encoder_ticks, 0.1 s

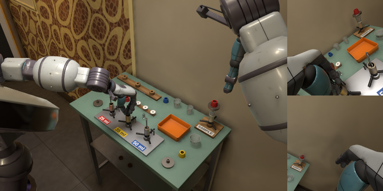R joints 114 37 -47 107 67 -115 55, 678 -143 545, 0 0 -100, 100 0 0, 119, tips 21 -13 152, 30 130 154, 6 130 155. L joints 93 77 -81 126 50 -62 59, 627 339 124, -1 0 -100, -100 -1 1, 2, tips 21 -47 153, 34 -66 154, 9 -71 154. Torso joints 483. Base. Camera 120 -386 934, 50 59 -63, 75 -66 -2
3341,2465,1514,3270,2805,738,2669,119,21,-13,152,30,130,154,6,130,155,3104,2919,1130,3477,2614,1339,2717,2,21,-47,153,34,-66,154,9,-71,154,483,0,0,2048

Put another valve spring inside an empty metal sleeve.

3341,2465,1514,3269,2805,738,2669,119,21,-13,152,30,130,154,6,130,155,3101,2918,1129,3476,2610,1341,2718,0,21,-52,151,33,-63,153,9,-68,153,482,0,0,2048
